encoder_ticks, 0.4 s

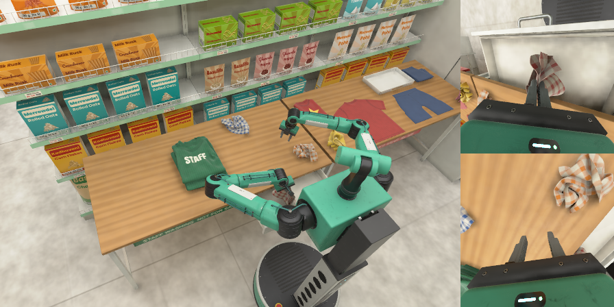R joints 80 33 -83 86 78 -87 -73, 675 -171 964, 9 0 -100, -82 -57 -7, 43. L joints 76 31 -105 126 62 -55 91, 374 -13 876, -1 -44 -90, 17 89 -43, 4. Torso joints 669. Base. Camera -303 758 2359, 56 -30 -77, -43 -90 4
2962,2426,1099,3028,2934,1053,1222,43,2911,2399,855,3486,2758,1428,3082,4,669,0,0,2048

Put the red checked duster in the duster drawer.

2962,2426,1099,3028,2934,1053,1222,43,2847,2464,858,3486,2705,1491,3111,0,669,0,0,2048
